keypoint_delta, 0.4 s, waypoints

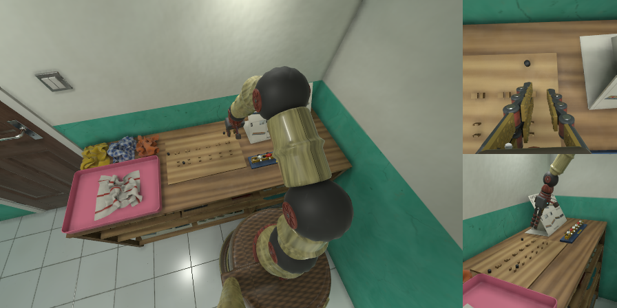R 4 816 648, -9 94 34, 97 0 26, 23. Base. Camera 933, 0 85 52, 100 0 0

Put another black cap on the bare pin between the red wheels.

R478552507474443582473443584
